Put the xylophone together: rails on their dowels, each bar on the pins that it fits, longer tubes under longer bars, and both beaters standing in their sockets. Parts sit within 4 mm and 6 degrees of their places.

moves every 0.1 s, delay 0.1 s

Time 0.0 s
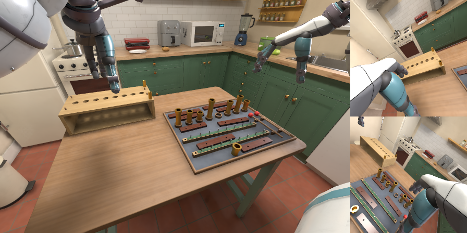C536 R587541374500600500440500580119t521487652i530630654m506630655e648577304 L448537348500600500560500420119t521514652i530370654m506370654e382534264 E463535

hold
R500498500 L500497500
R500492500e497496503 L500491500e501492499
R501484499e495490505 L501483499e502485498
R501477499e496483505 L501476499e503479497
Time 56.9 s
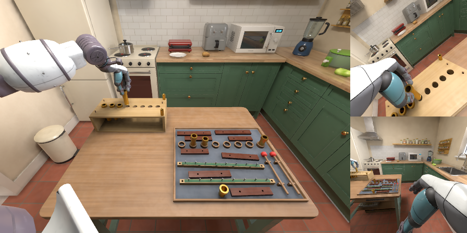C539 R643556187453583530533485593119t521487652i530630654m506630655e599598103 L428589419500600499485499401022t521464653i534422654m509420654e344549312 E540538

L499503500
hold
L499501500
hold
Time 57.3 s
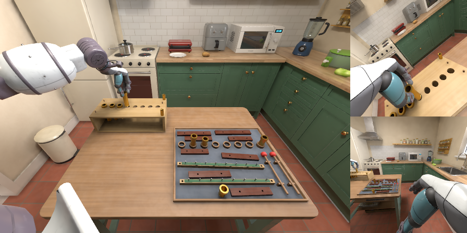C539 R643557187453583530533485593119t521487652i530630654m506630655e599598103 L428591419500600500486500401022t521464653i534422654m509420654e343550311 E540538

hold
Lt502488497
hold
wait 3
L499502499501500500500
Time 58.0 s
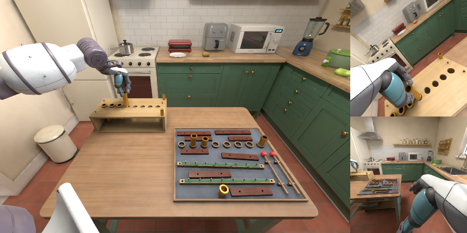C539 R643557187453583530533485593119t521487652i530630654m506630655e599598103 L428591419500600500486500401022t521464653i534422654m509420654e343550311 E540538

L498504499503500499500
L498506499
L500508499
L500515499501500500500
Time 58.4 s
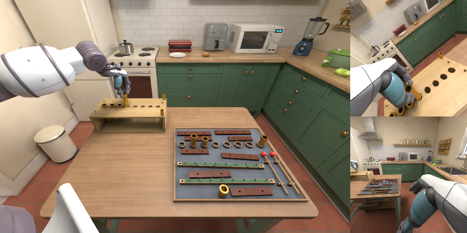C539 R644557187453583530533485593119t521487652i530630654m506630655e599598103 L428593419501600502486502401022t521464653i534422654m509420654e342550310 E540538

L500522500
L500530500e499502498
L501535500e500504499
L500529499t503488497
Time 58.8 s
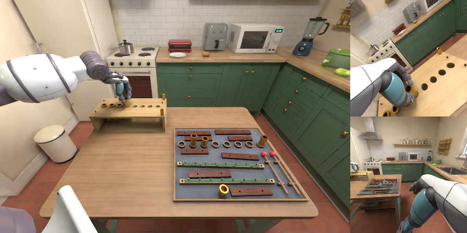C539 R643557187453583530533485593119t521487652i530630654m506630655e599598103 L428605419500600503486503401022t521464653i534422654m509420654e342551309 E540538

L500518499
L500510498
hold
L500500500
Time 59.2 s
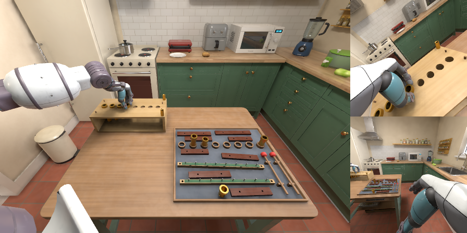C539 R644557188453583530533485593119t521487652i530630654m506630655e599599104 L428610419501600503486503401022t522464653i534422654m509420654e342552309 E540538

hold
hold
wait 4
L499501500t501494499i499503499m500503499
Lt500499500i500501500m500501500
